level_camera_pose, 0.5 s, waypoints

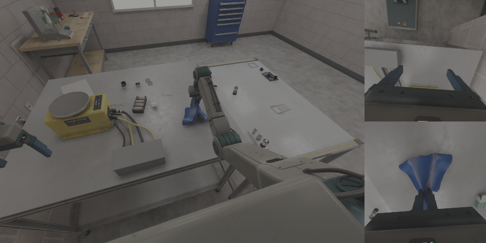R 91 590 660, -2 99 14, -99 0 -17, 8. L -472 400 197, 0 100 0, -96 0 -28, 110. Camera 1621, 0 76 65, 100 0 0
R523648415498599514401500483008 L382600299500600500404500472110

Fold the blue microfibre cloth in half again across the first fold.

R548633414502599515403506478004
